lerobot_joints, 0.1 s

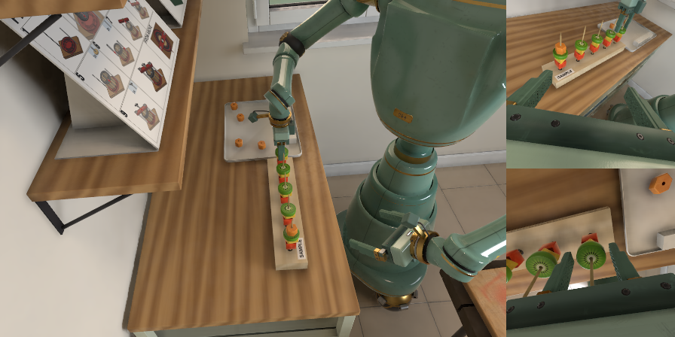R joints 29 43 -46 105 84 -111 117, 388 -259 877, 0 0 -100, -62 -79 0, 54. L joints 32 33 -28 76 128 -89 -55, 486 162 972, 5 -89 -45, -100 -5 0, 110. Torso joints 429. Camera 986 400 1719, -41 -56 -72, -77 64 -6
{"right_j1.pos": 28.6, "right_j2.pos": 43.4, "right_j3.pos": -46.1, "right_j4.pos": 104.7, "right_j5.pos": 83.9, "right_j6.pos": -111.1, "right_j7.pos": 117.2, "right_grip.pos": 49, "left_j1.pos": 32.0, "left_j2.pos": 33.2, "left_j3.pos": -28.2, "left_j4.pos": 76.0, "left_j5.pos": 128.4, "left_j6.pos": -88.9, "left_j7.pos": -55.2, "left_grip.pos": 100, "t1.pos": 429.0}

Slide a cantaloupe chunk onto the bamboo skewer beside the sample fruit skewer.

{"right_j1.pos": 29.4, "right_j2.pos": 43.9, "right_j3.pos": -46.0, "right_j4.pos": 105.3, "right_j5.pos": 85.4, "right_j6.pos": -112.1, "right_j7.pos": 118.0, "right_grip.pos": 49, "left_j1.pos": 32.0, "left_j2.pos": 33.2, "left_j3.pos": -28.2, "left_j4.pos": 76.0, "left_j5.pos": 128.4, "left_j6.pos": -88.9, "left_j7.pos": -55.2, "left_grip.pos": 100, "t1.pos": 429.0}
